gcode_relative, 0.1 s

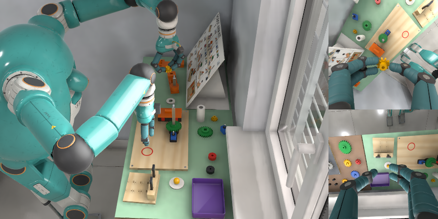R 397 -270 262, 0 0 -100, 13 99 0, 25, tips 0 -21 145, 12 21 146, -12 21 146. L 486 33 306, 0 1 -100, -86 -51 0, 21, tips 0 20 130, 12 -17 131, -12 -18 131. Base. Camera 414 -1147 1114, 3 76 -65, 100 -7 -3

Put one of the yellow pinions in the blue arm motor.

T1 G91 G1 X0.0 Y0.0 Z0.0 A0.0 B0.0 C0.0 S25.3
T2 G91 G1 X3.4 Y-20.2 Z-0.6 A0.1 B-0.1 C0.0 S6.0
